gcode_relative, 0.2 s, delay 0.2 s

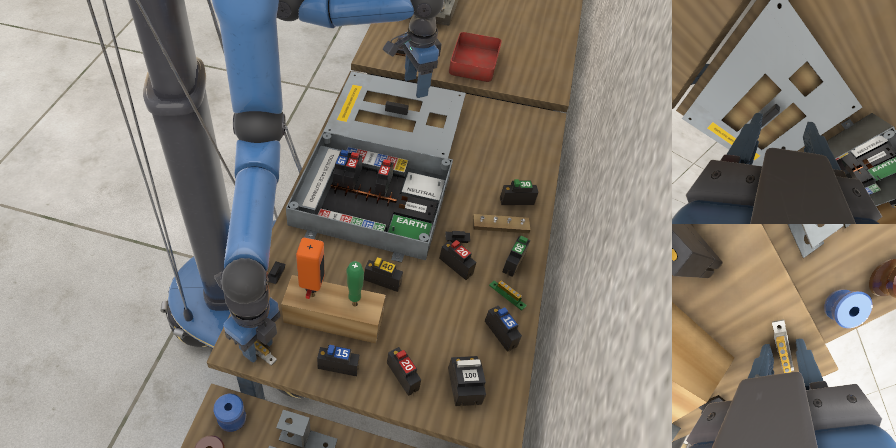R 61 -533 19, 0 0 -100, -66 -75 0, 34. L 435 117 123, 0 0 -100, 29 -96 0, 60. Base. Camera 189 -1118 1102, 2 63 -78, 100 -4 0

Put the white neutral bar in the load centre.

T1 G91 G1 X0.1 Y0.2 Z-0.6 A0.0 B0.0 C0.0 S0.1
